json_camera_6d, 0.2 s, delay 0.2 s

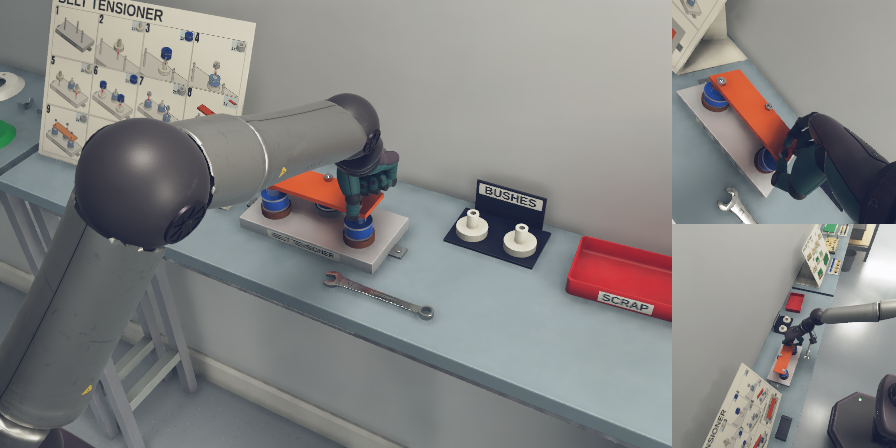R 33 -23 1089, 5 78 62, 21 -62 76, 9, tips 18 30 106, 18 64 108, 6 44 73, -10 40 62, -21 39 57. Base. Camera 1641, -6 -77 -64
{"arm": {"position": [0.033, -0.023, 1.089], "rotation": [-0.975, -0.094, 0.200, 0.215, -0.617, 0.757], "gripper": 0.009, "thumb": [0.018, 0.030, 0.106], "index": [0.018, 0.064, 0.108], "middle": [0.006, 0.044, 0.073], "ring": [-0.010, 0.040, 0.062], "little": [-0.021, 0.039, 0.057]}, "base": [0.000, 0.000, 0.000]}

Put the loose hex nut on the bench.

{"arm": {"position": [0.033, -0.025, 1.086], "rotation": [-0.558, -0.506, 0.658, 0.828, -0.392, 0.401], "gripper": 0.009, "thumb": [0.017, 0.030, 0.106], "index": [0.019, 0.064, 0.107], "middle": [0.006, 0.044, 0.074], "ring": [-0.010, 0.040, 0.065], "little": [-0.021, 0.039, 0.060]}, "base": [0.000, 0.000, 0.000]}
